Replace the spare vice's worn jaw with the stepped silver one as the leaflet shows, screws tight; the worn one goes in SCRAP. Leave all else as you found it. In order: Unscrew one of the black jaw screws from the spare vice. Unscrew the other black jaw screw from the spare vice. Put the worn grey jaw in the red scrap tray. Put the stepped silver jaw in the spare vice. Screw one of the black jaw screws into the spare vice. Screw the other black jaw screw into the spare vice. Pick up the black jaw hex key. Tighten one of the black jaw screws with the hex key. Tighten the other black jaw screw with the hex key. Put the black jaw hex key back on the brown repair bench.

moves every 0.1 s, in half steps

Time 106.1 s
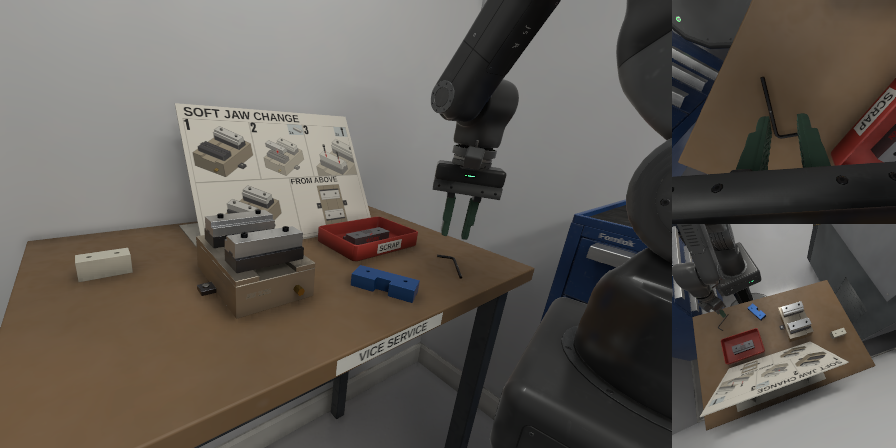C518 R562550397498600503403498525024e566409351

R543538517491480495500
R521528507497490497500
R508514503
hold
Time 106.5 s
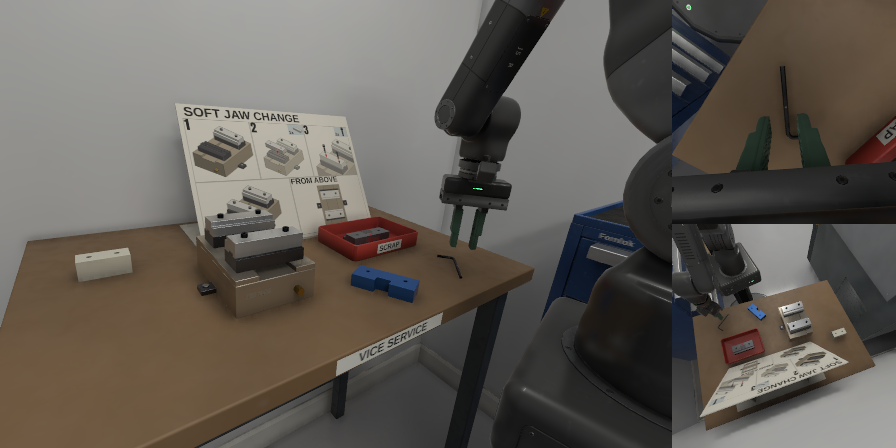C518 R566555398500600500402500518024e565412359

hold
hold
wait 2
R497500497
hold
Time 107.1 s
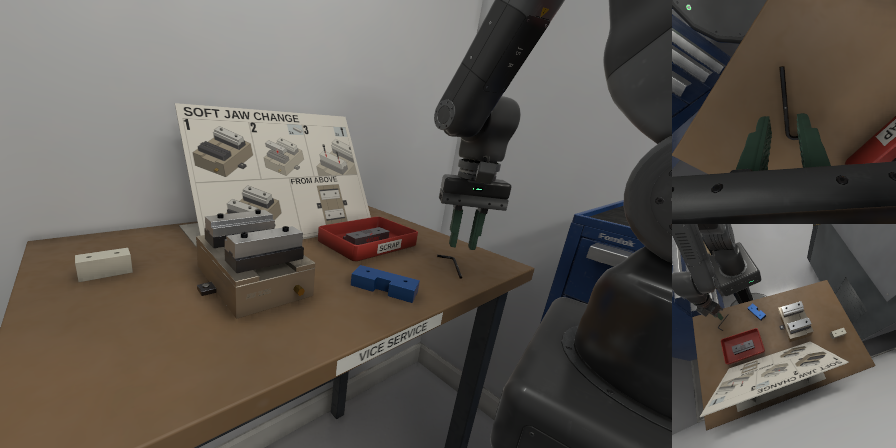C518 R565555398500600500402500519024e565412360

hold
hold
R499516497
R498532495
R498540495498502499500
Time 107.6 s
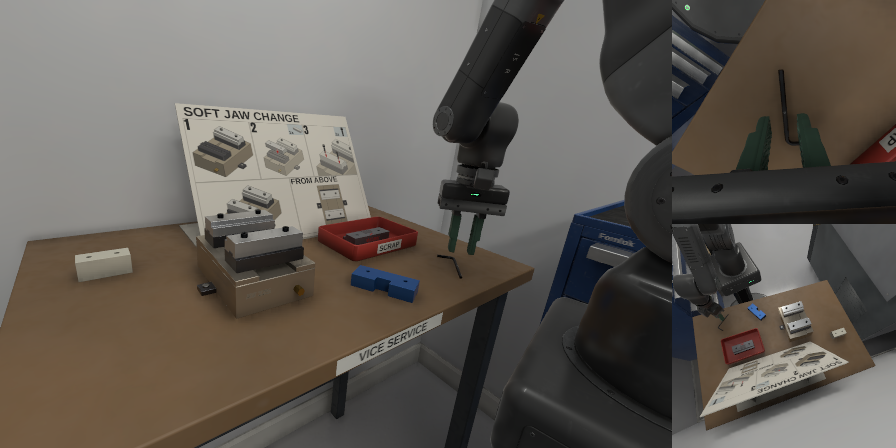C518 R565559398500600500402500519024e563414363

R499538496
R501532498
R501522498
R501512498
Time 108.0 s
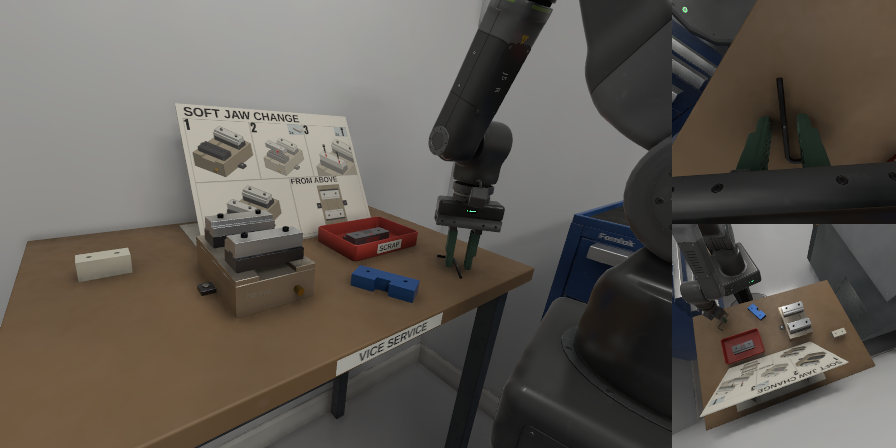C518 R565566398500600499402500520024e560419370

hold
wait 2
R499500497500500500496
hold
R501500498500500500496
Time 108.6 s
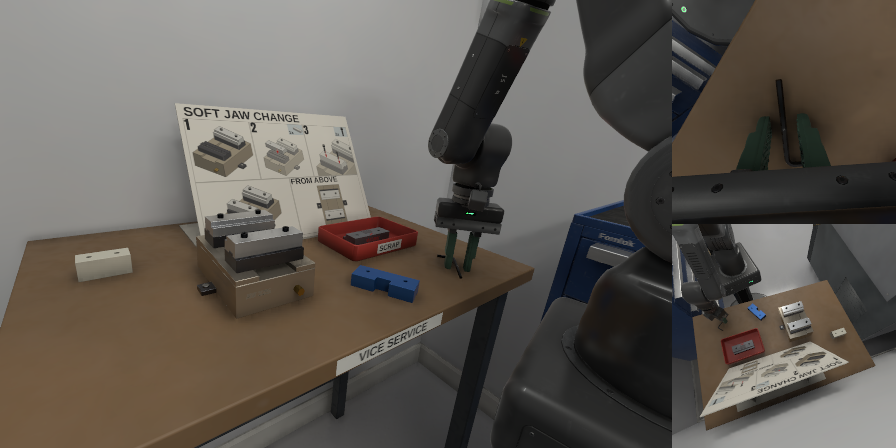C518 R565566397500600499402500520024e559419370

hold
hold
R501500498500500500496
hold
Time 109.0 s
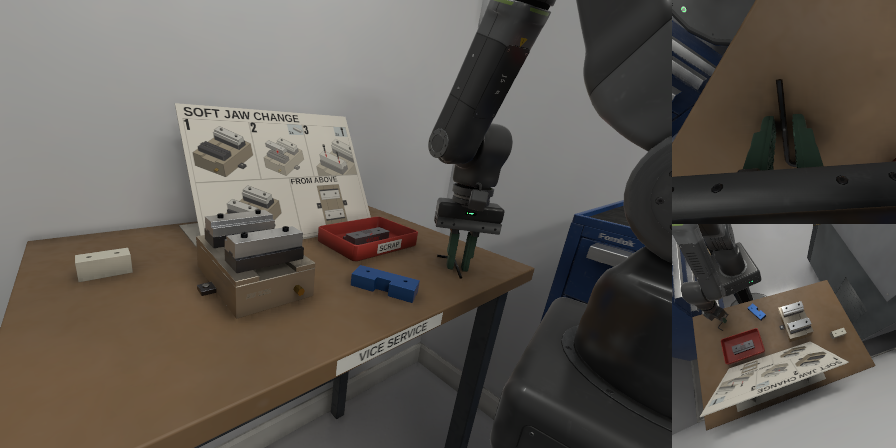C518 R565566397500600499402500520016e560419370

R501500498500500500496
hold
R500500500500500500497
hold
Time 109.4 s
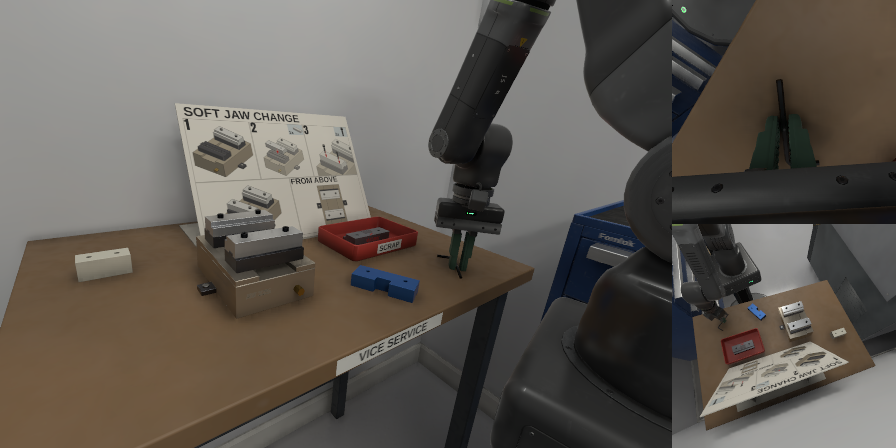C518 R565566398500600499402500519009e560419370

R500500500500500500497
hold
hold
R499470497
R495440496500502500500
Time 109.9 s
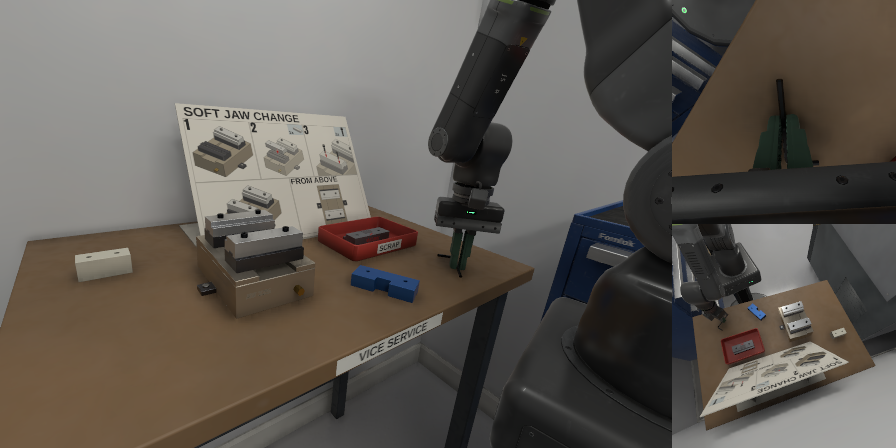C518 R565564398500600499402500520005e561418368

R475422491496512501490
R454422486489526502500
R436428484478548501500
R427436478470564502500
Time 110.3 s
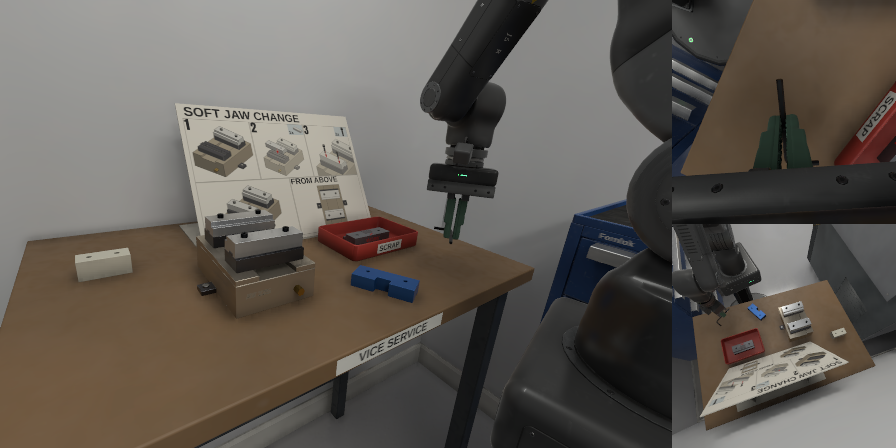C518 R557548395499600492408502538004e564410353

R425442478463572504500
R427446478460574505500
R429452479458574504500
R427458478454572503500
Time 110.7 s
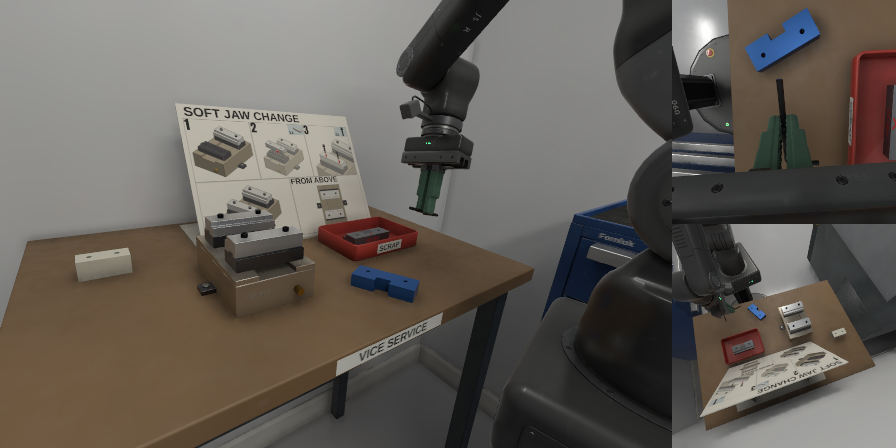C518 R541537391486594469440517578004e564409352

R424464480452568504500
R424470482449566505500
R422476481445566506500
R420484480442562507500
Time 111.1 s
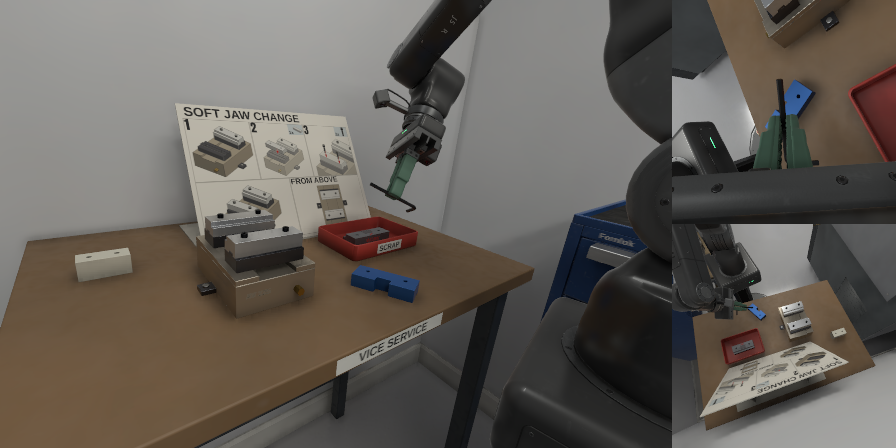C518 R525530386463578449480547586004e562412358

R416488481439558510500
R413488482435556511500
R409486483432550512500
R405486481430544513500
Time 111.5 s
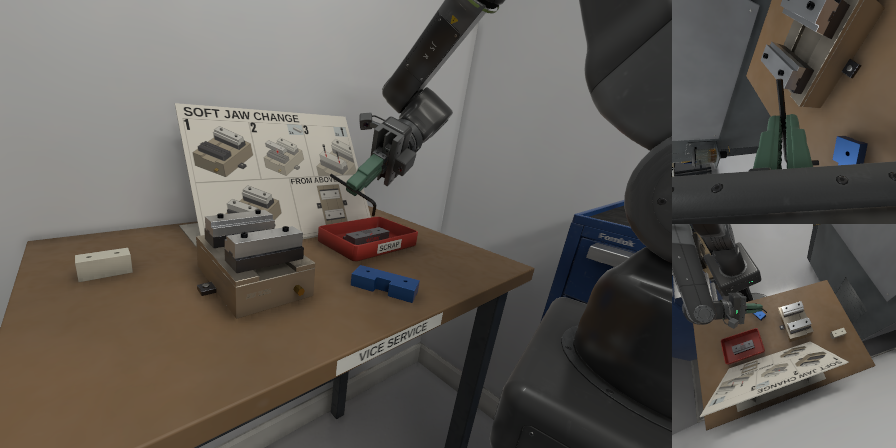C518 R506527383437548439506581558004e558419370

R399486481428540517500
R393488484429534520500
R402494484440524519500
R416504485454516516500
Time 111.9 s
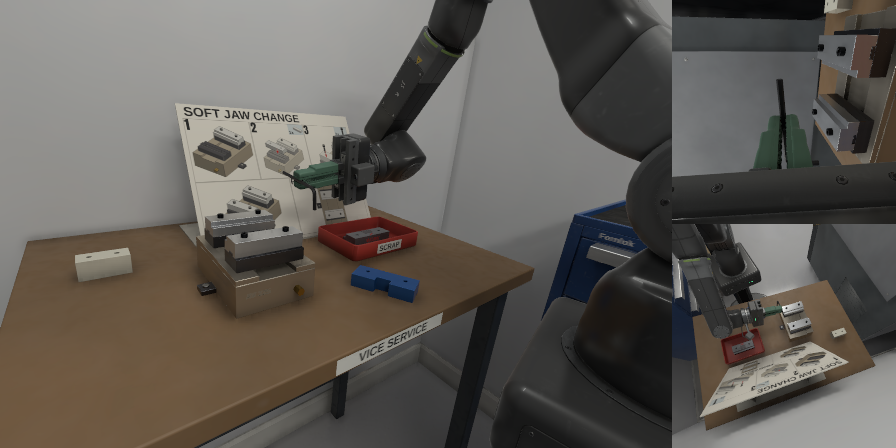C518 R485525379419510442504599512004e548431381

R448520490473510510500
R478534496
R494526498
hold
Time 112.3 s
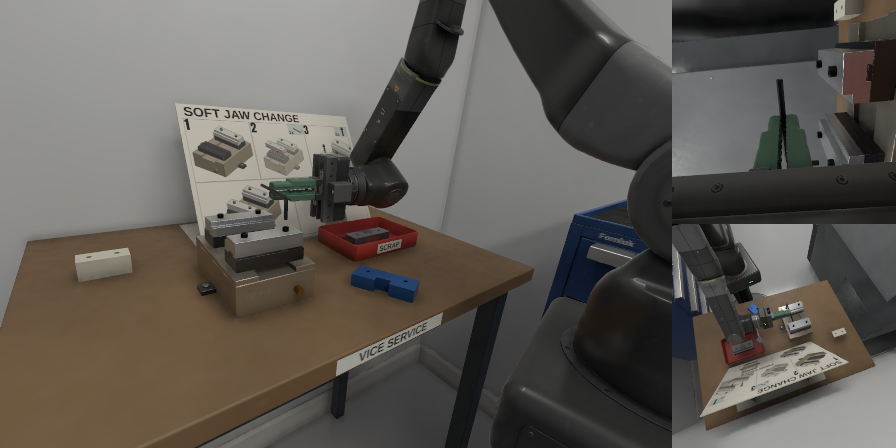C518 R478530378417499445500600500004e541440386

hold
hold
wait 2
R503506497
R503510497
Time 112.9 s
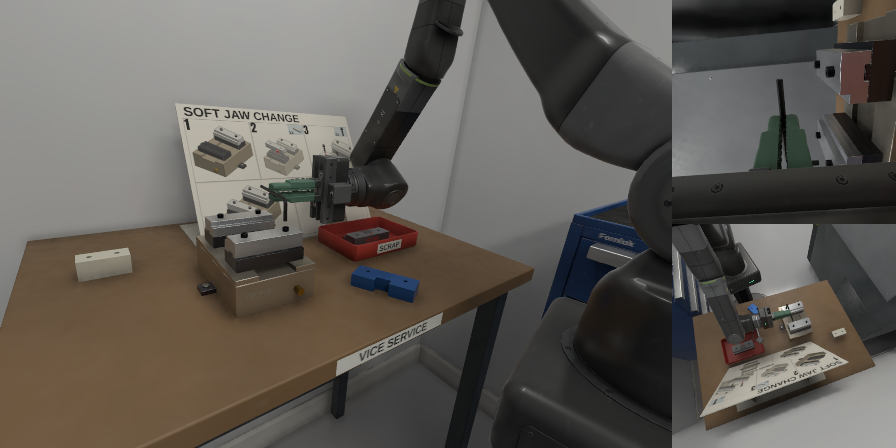C518 R478531378417500445500600500004e541440386

R501510496
R501506498
R501506498
R500504500
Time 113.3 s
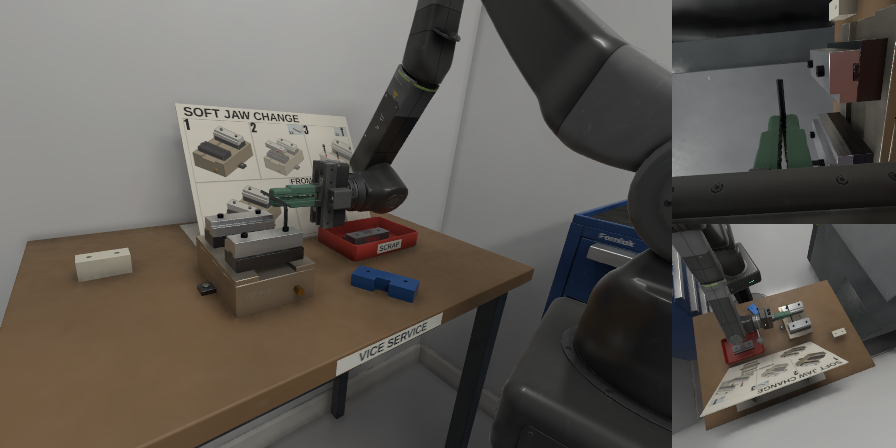C518 R478532378417499445500600499004e540442388

hold
hold
hold
R508504501503516499500
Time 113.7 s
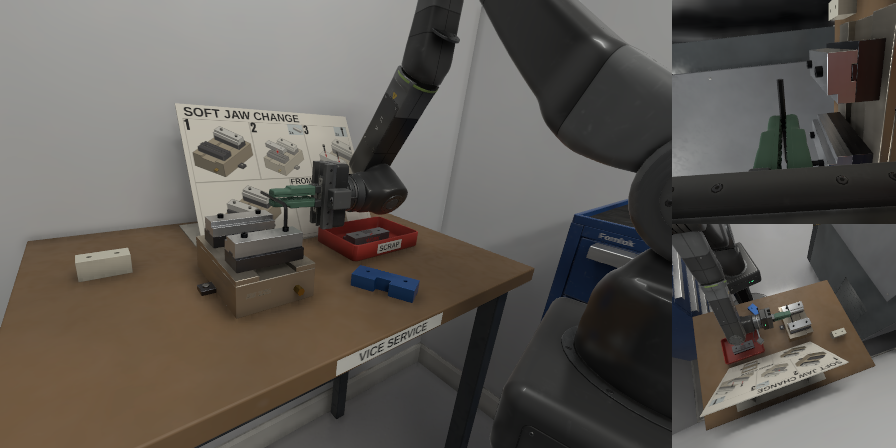C518 R478533378416499446500600499004e540442388

R514504503503530499500
R518502502503536499500
R518504502503536499500
R518504502503536499500
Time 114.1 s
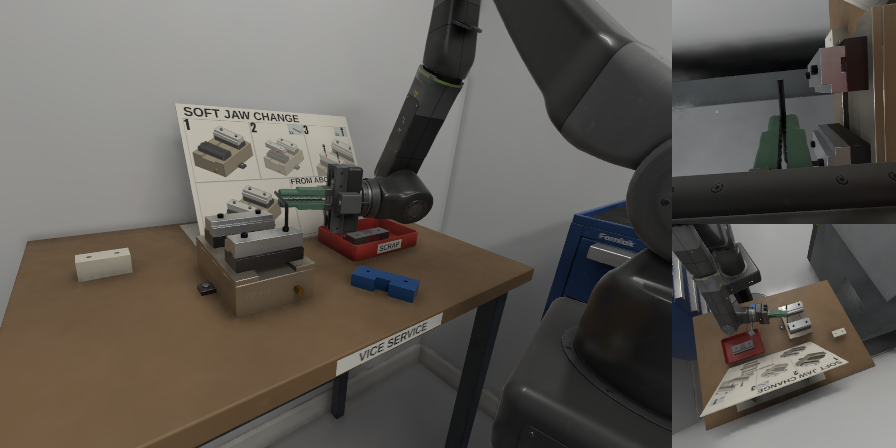C518 R481533379405499470499600498004e544440388

R516504502503532497500
R511504500503520497500
hold
hold
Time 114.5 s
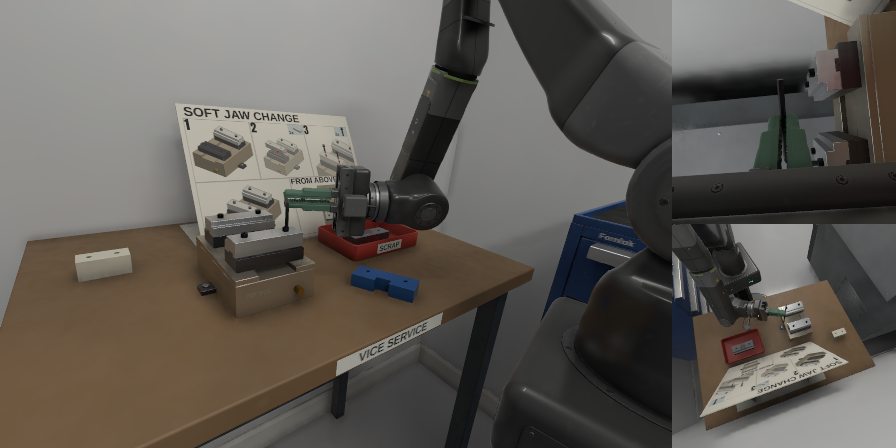C518 R483533379402499482500600498004e546439388

hold
R501498496
R500492494
R500494494
R501500496502500501500
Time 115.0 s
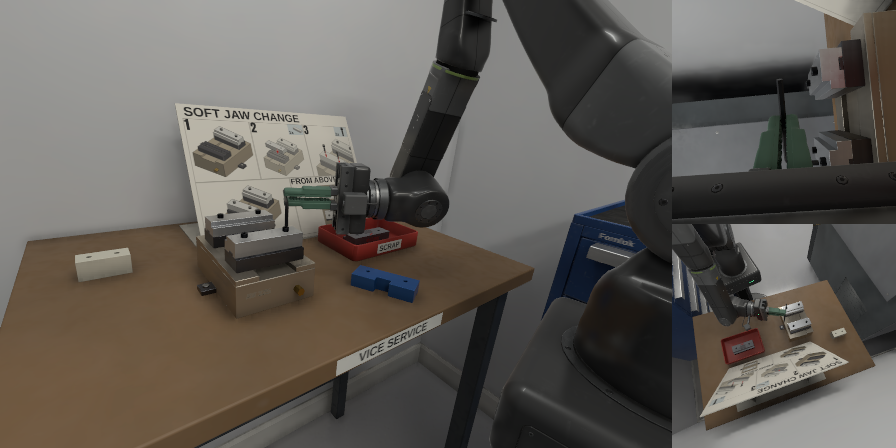C518 R483532379402501482501600499004e547437387

R500506500
hold
R501502498
hold
hold
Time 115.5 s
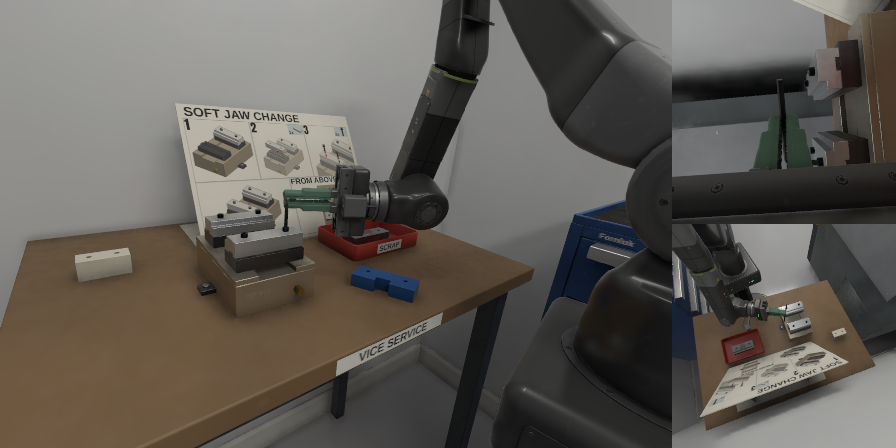C518 R482533379402500482500600499004e546439388

R508502501502514501500
R515502501502530501500
R517500500501536498500
R517500500501536498500
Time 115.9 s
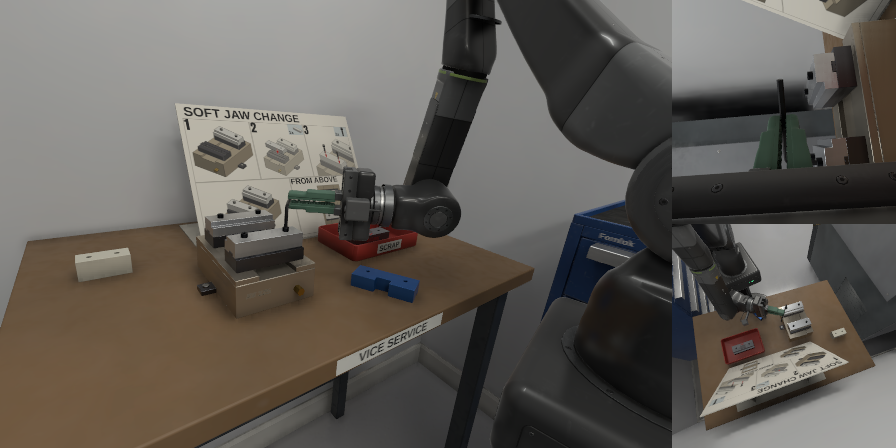C518 R485533379400500499500600499004e547439389

R518500498500536500500
R516500497500534500500
R511500498500520500500
hold
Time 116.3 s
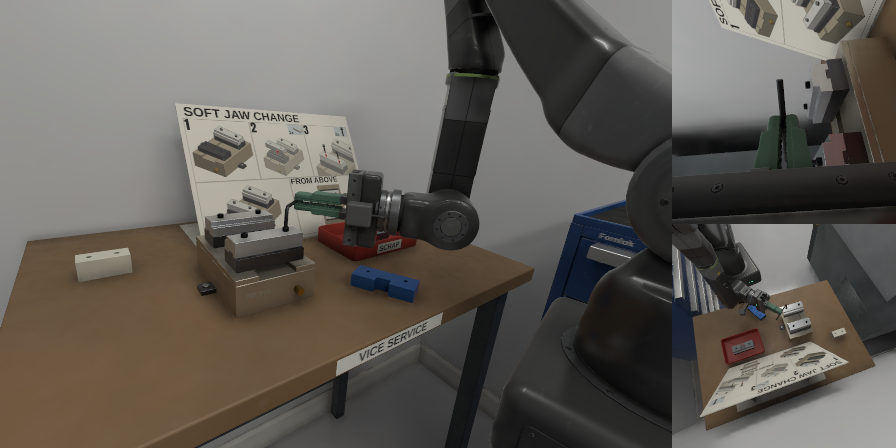C518 R487533379402500522500600499004e544442390

hold
R503500499503500499531
hold
hold
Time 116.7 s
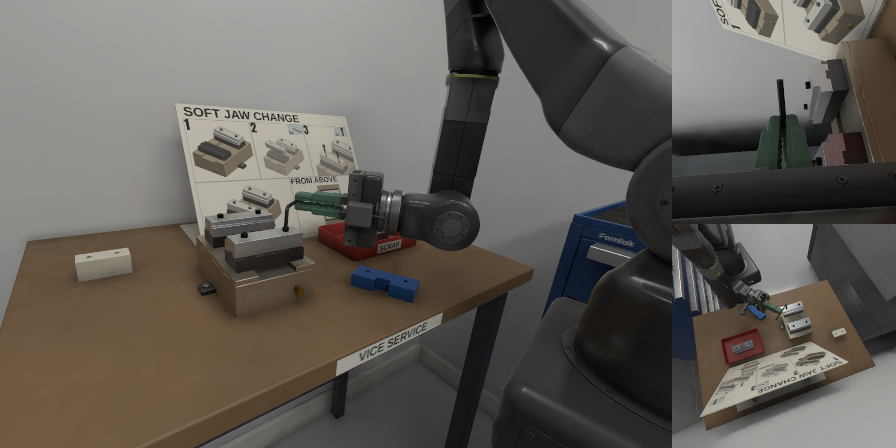C518 R488533379402500521500600500004e544442390

hold
hold
hold
R501498498
hold
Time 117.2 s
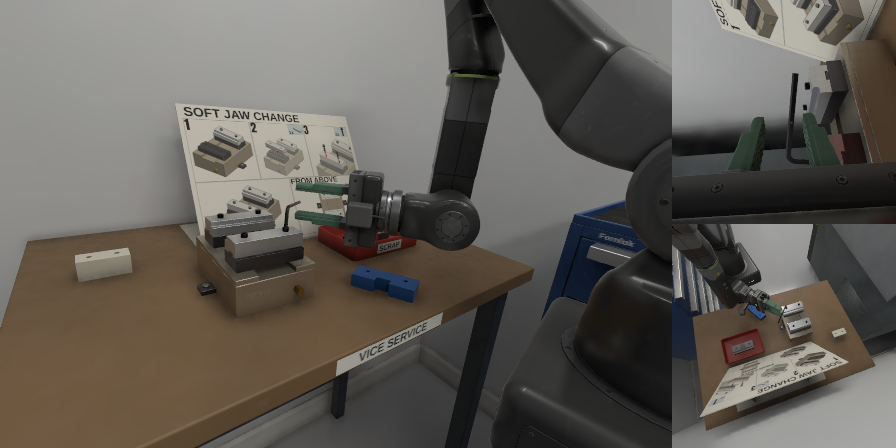C518 R488533379402500522500600500035e544442390

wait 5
R503498497
hold
hold
hold
R524486492
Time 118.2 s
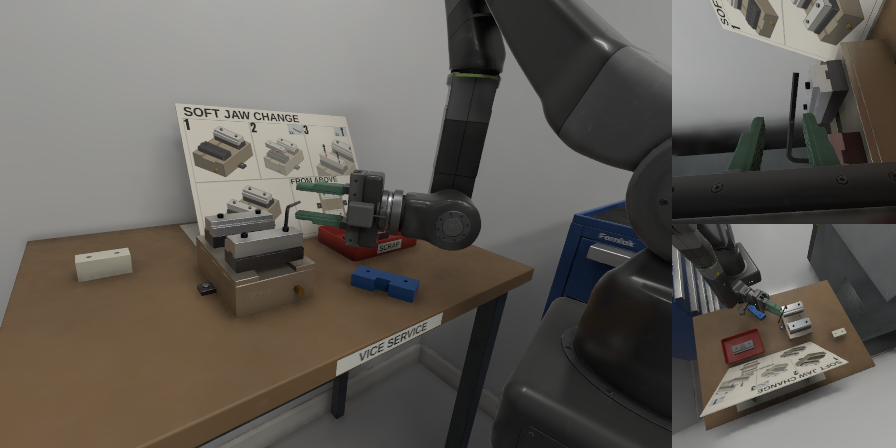C518 R488533379402500521500600500035e545442390

R543470487502496501500
R533460484513476500500
R510462482528452499500
R499466485541436498500
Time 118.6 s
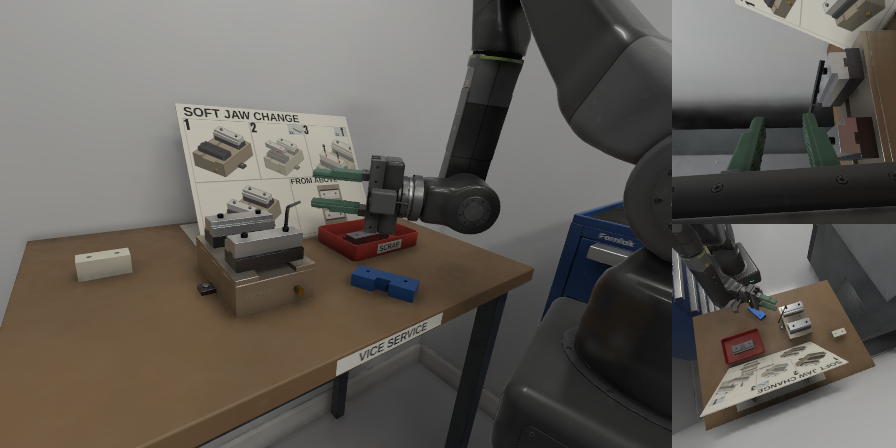C518 R494526376400499504499600510035e554433387

R496470486548428496500
R496474488554424496500
R494482492558424497500
R494490498559426500500
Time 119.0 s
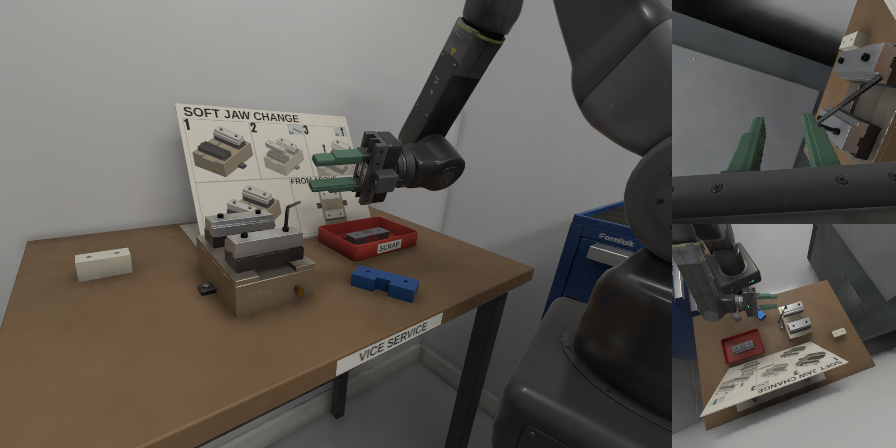C518 R493521374412510453487589544035e555425376

R493494502559428500500
R494498504561430502500
R494502506563432503500
R494506511564432506500
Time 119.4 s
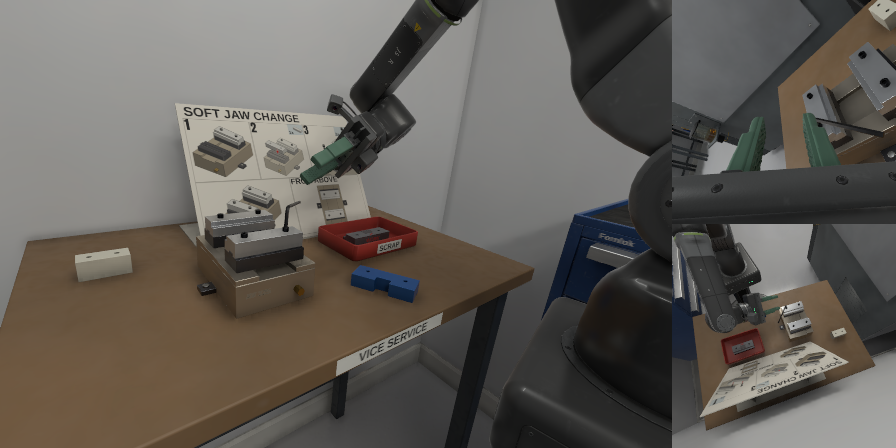C518 R492521376444537426457564564035e549422369

R495508513564432506500
R494510517564434506500
R493510521566436506500
R489510524567436509500
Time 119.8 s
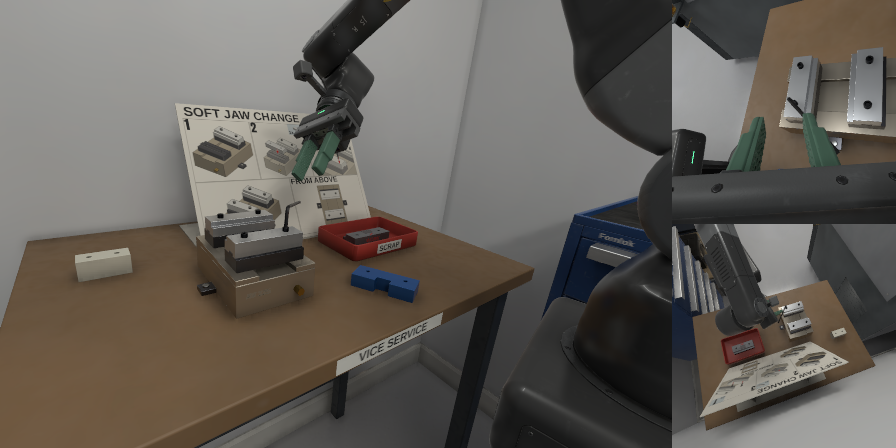C518 R491523380478570432424531557035e543420360

R489510526567436509500
R488518528568438507500
R488524528565440508500
R493530521551452505500
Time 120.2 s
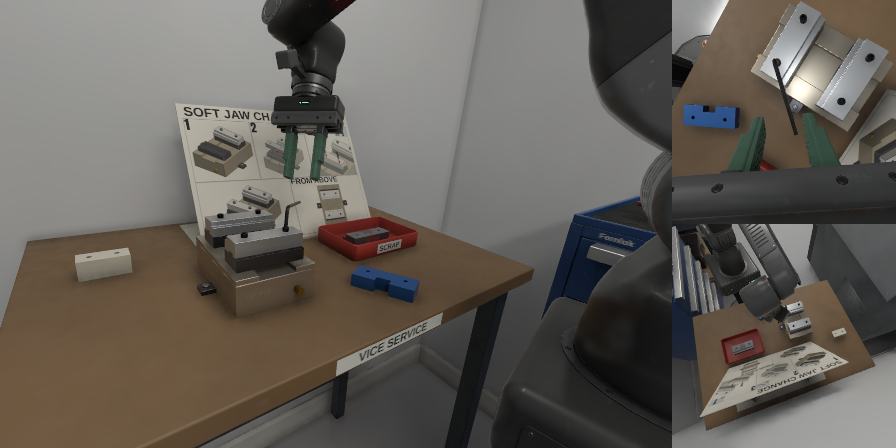C518 R488526387497595468403505524035e540416349

R498530512537468504500
R501522504520484503500
hold
hold
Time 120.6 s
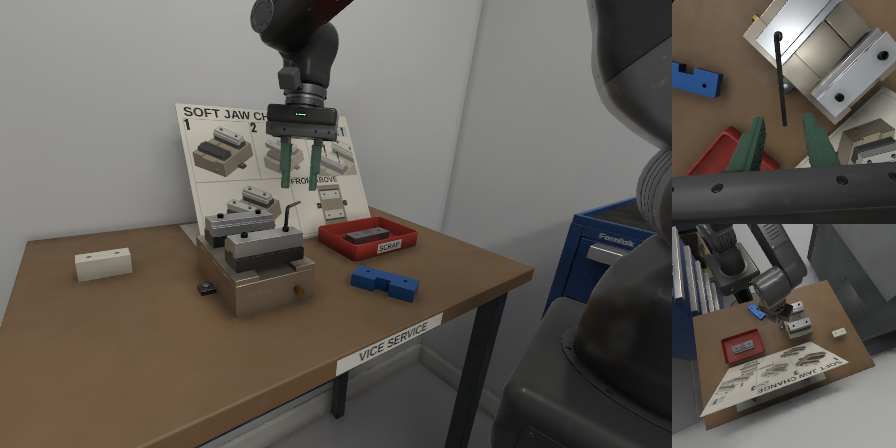C518 R487531389499599484400500510035e539416345

hold
hold
hold
R503500499
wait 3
R501514496500500500488
R502528494
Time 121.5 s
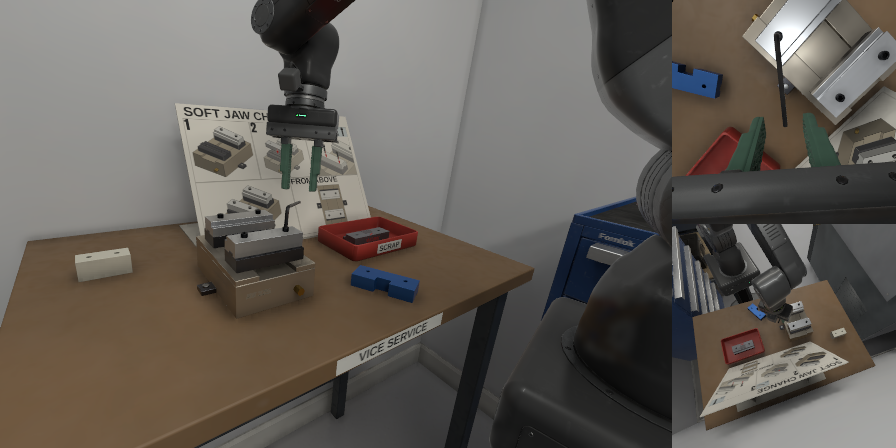C518 R488532388499599484400500510035e539416345

R500534494
R500530494502498501500
R502518494
hold
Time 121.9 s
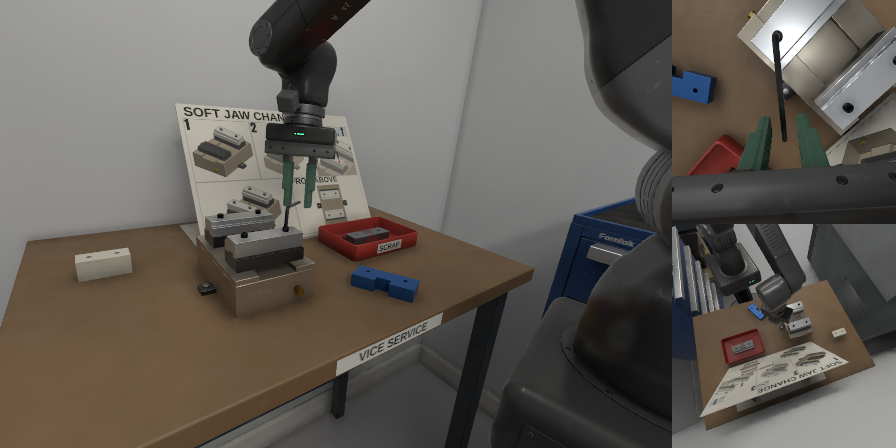C518 R487538387499599485400500509023e536418347

hold
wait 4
R502498501500500500477
hold
hold
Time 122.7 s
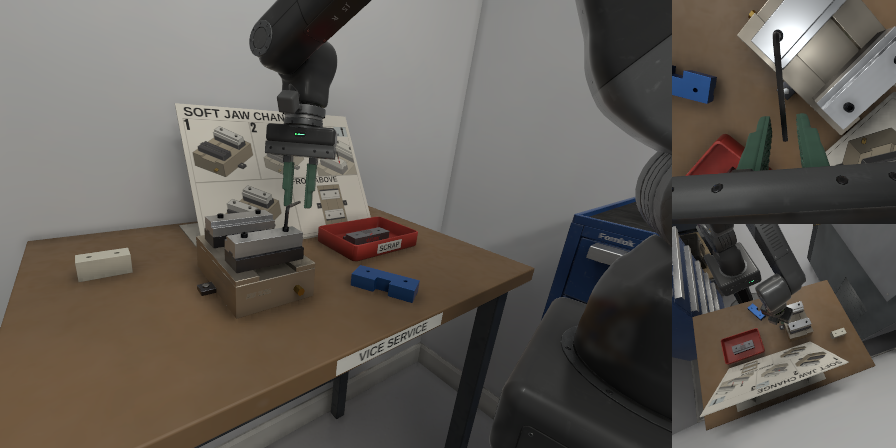C518 R487538387499599485400500509013e536418347

hold
hold
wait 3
R501494496509500499500
R502488494518504498500
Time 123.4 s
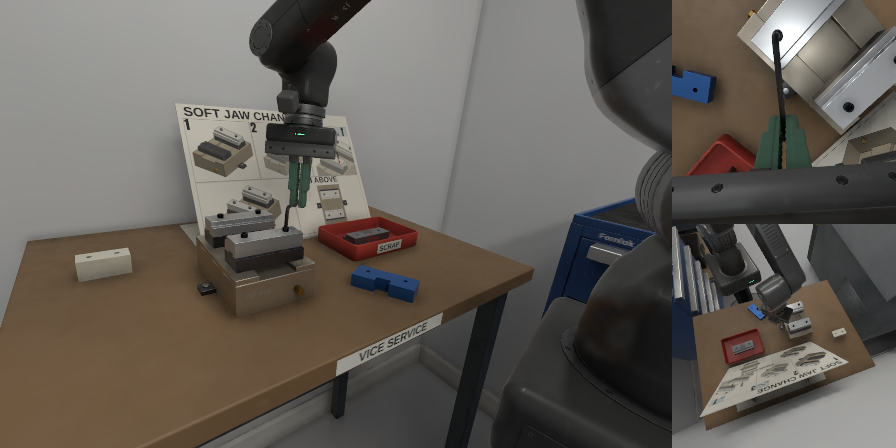C518 R487538387499599487400500509003e536417346

R516486491520524497500
R530486487518546496500
R538492484511556498500
R539496480503558499500
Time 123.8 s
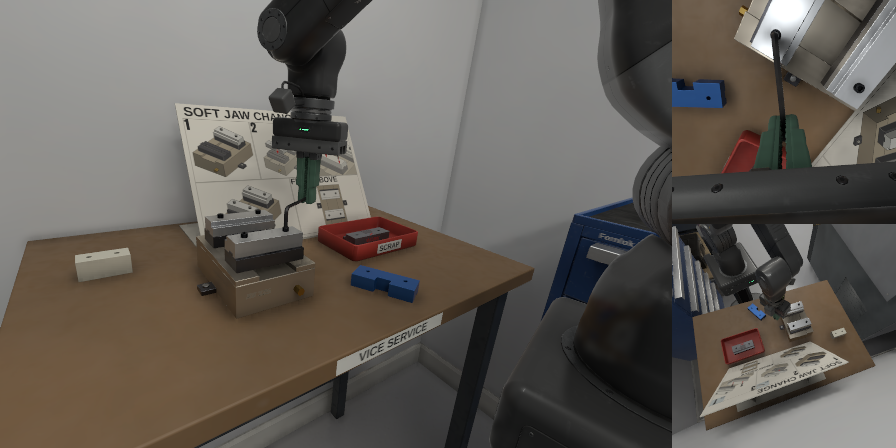C518 R492535386500600501407499536003e542413339

R538500477498560499500
R535500474498560499500
R532500469498560499500
R529500466498560499500
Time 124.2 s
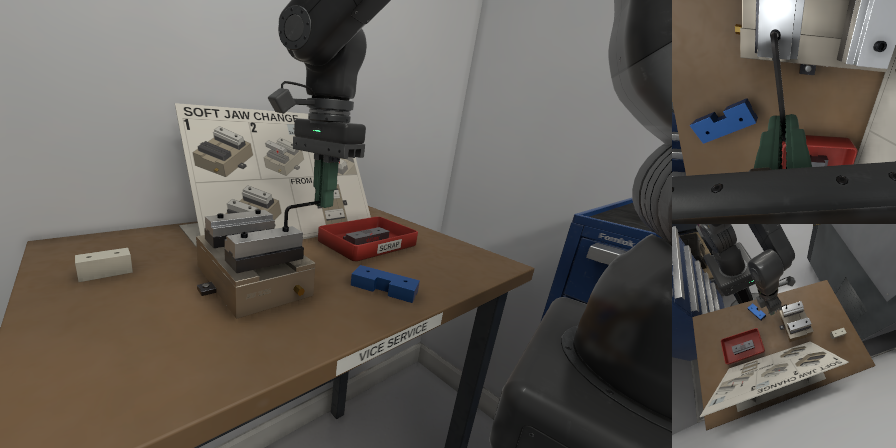C518 R499535381500600501431499572003e546410336

R525500464497560501500
R522500461497560501500
R518500460497560501500
R515500459497560501500
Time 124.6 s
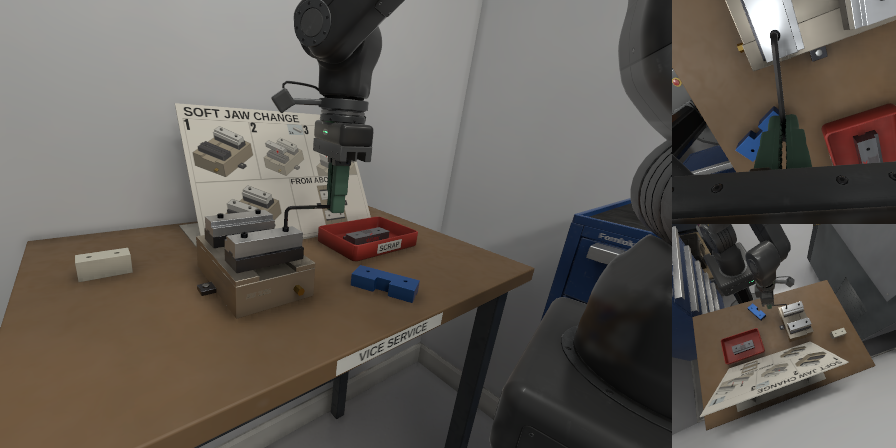C518 R504535374500600501467499594004e550408332

R510500455497560501500
R505500455497560501500
R501500454497560501500
R497500454497562501500
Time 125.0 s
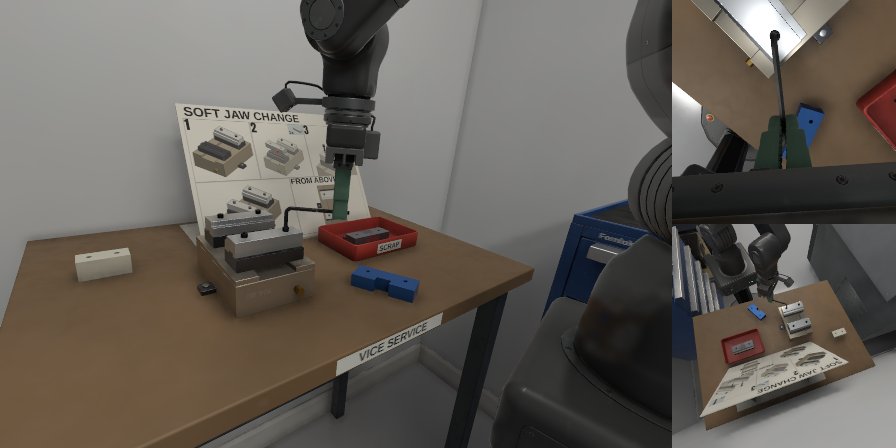C518 R505535366500600501509499600004e553407328

R493500455497562501500
R488500456497562501500
R483500458497562501500
R479500458497562501500
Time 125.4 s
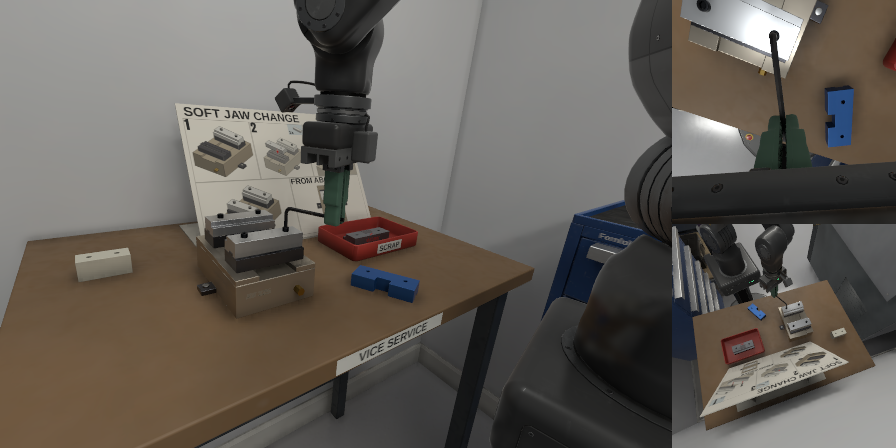C518 R502535358501600501550499587004e553406325

R475502462497562503500
R470502464497564503500
R467500467497564501500
R463500472499564502500
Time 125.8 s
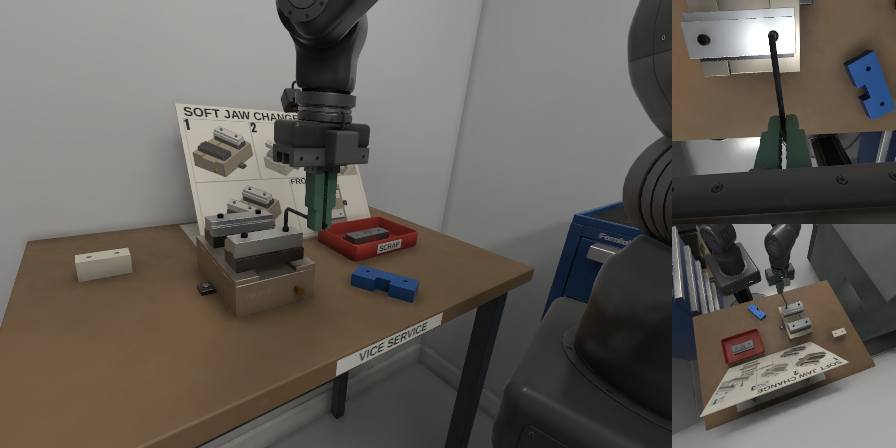C518 R497535352501600501581499558004e550407323

R460502475499564504500
R457502478499564504500
R455502484499564504500
R453502488499564504500
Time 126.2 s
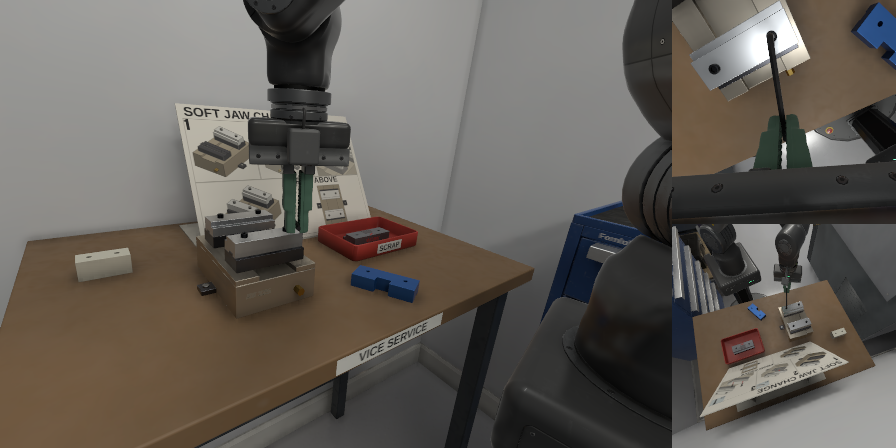C518 R491535348501600501597498525004e546408322

R458502494499556504500
R461502497499546504500
R464502500499542504500
R463502502501542504500
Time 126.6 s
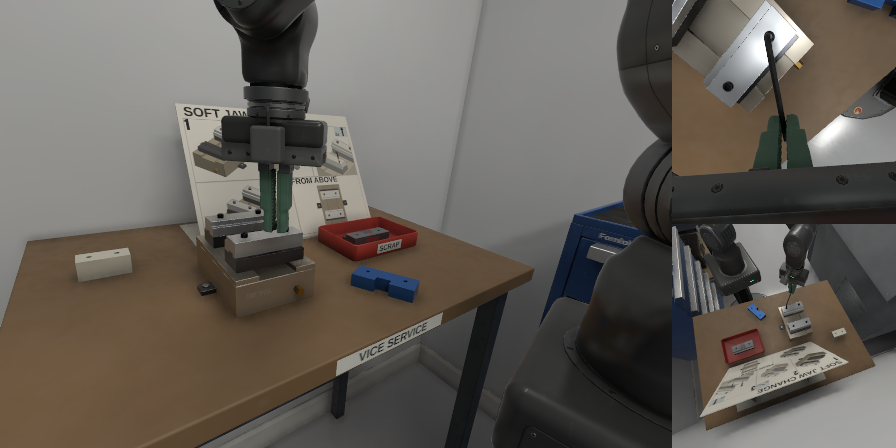C518 R484535348502600500599498488005e542410322

R463502504501542504500
R464500506501538504500
R473500505501526504500
R480502503
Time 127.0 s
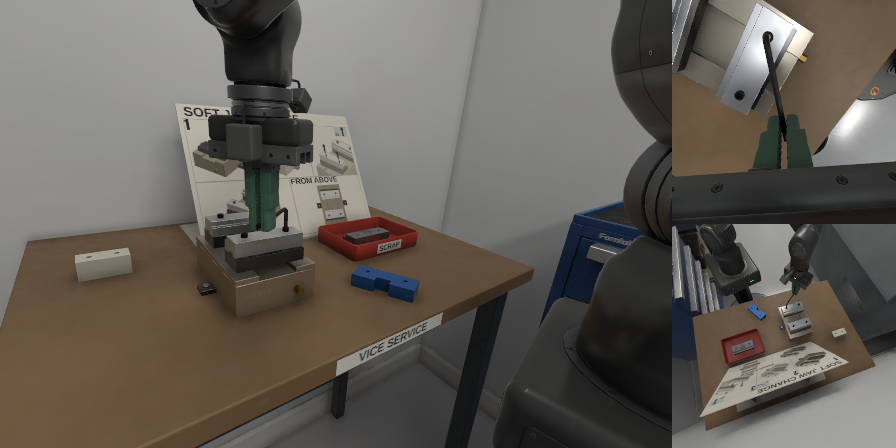C518 R481535348502600500594498467005e539411323

hold
hold
R477500505501518504500
R471500509501528504500
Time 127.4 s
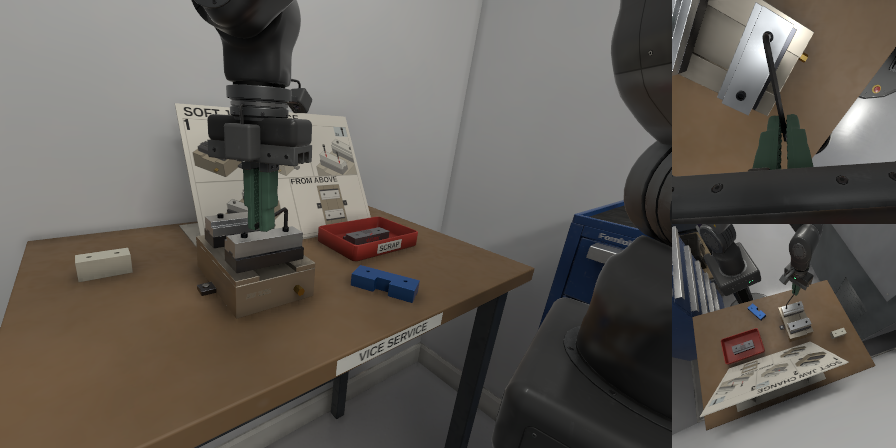C518 R480535348502600500593498464005e539412323

R474502508501524504500
hold
hold
R478500509502518505500
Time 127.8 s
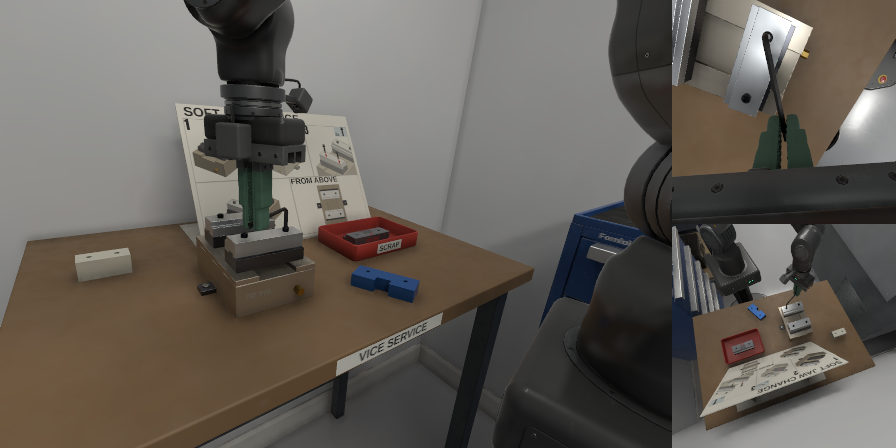C518 R478535349502600499590498457005e538412323

R473500512502528505500
R474502512502524505500
hold
hold
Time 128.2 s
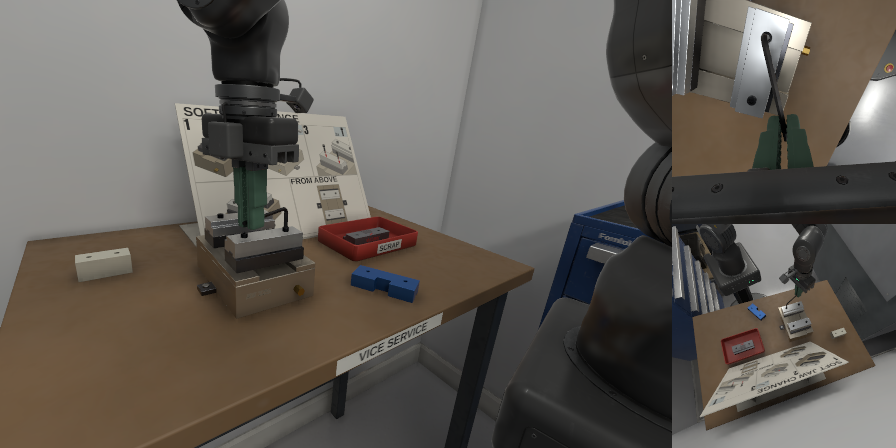C518 R477535350502600499585498447005e536413324

hold
R479500512501518504500
R473502516501528504500
R474502514502522505500
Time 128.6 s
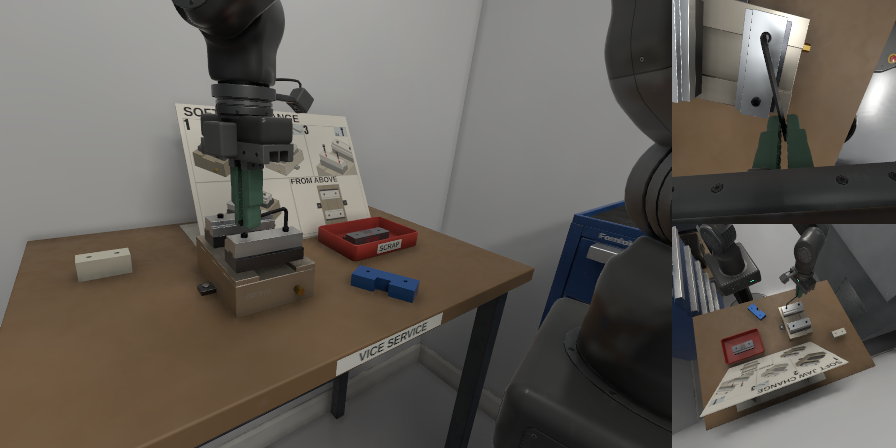C518 R475535350502600499580498440005e535413324

R481500512502512505500
hold
hold
R480500514502518505500
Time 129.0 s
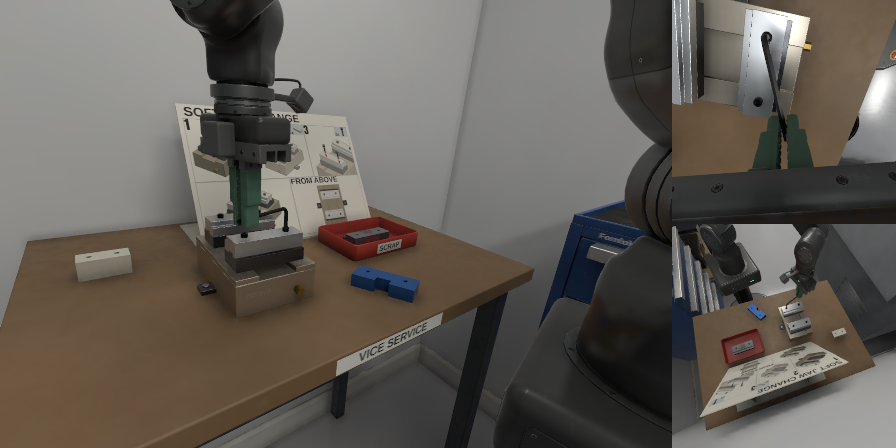C518 R475535351502600499579498438005e535413324

R474500519502528505500
R477500517503522503500
hold
R485500512502508505500
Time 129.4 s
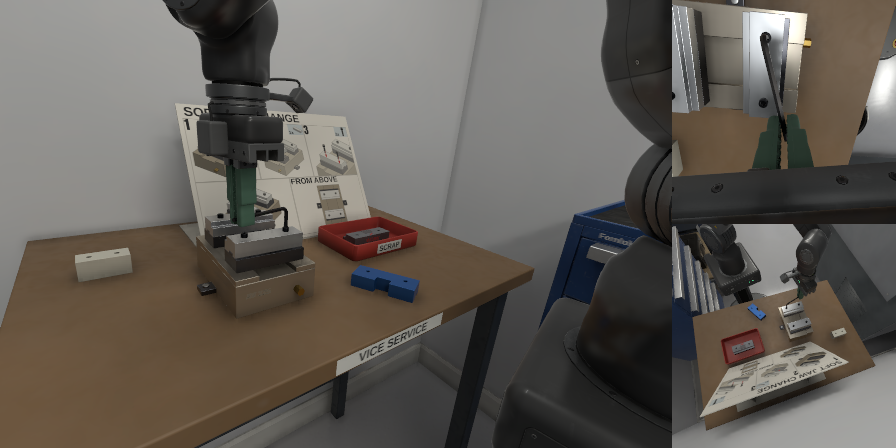C518 R473535352502600499572498431006e534414325

hold
hold
R481502517502518505500
R475502523502526505500
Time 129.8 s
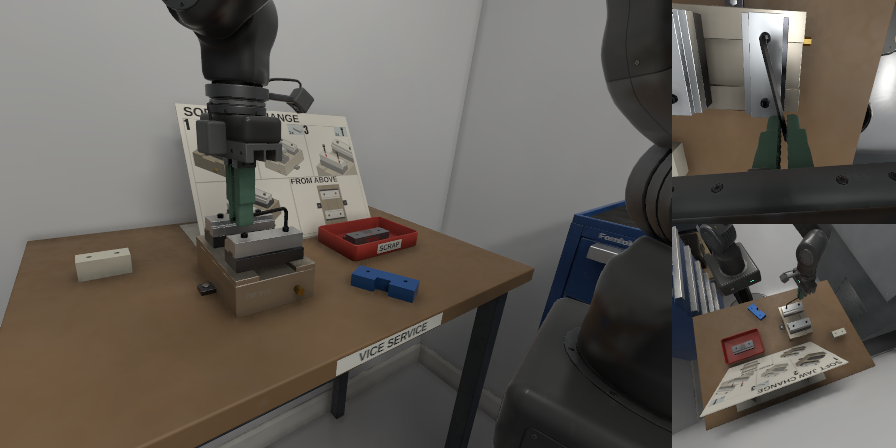C518 R473535352502600499570498428006e534414325

R477502522503522503500
hold
hold
R480500521504518506500
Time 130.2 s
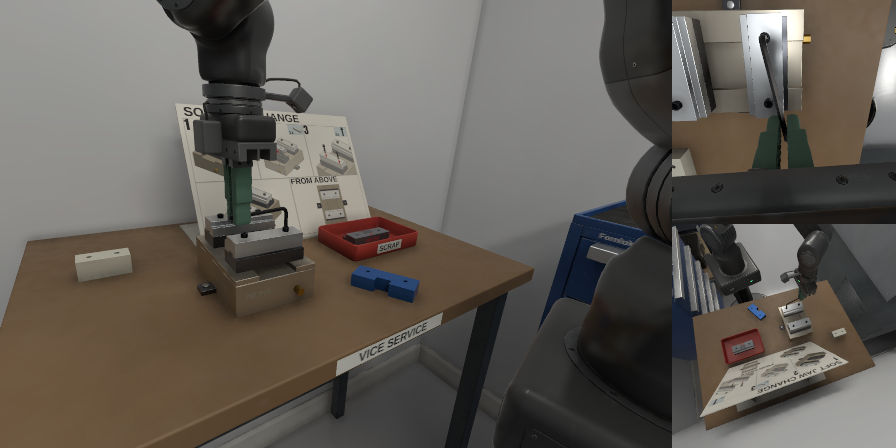C518 R472535353502600498564497423006e533415326

R476500526504528506500
R475500527504524506500
hold
hold
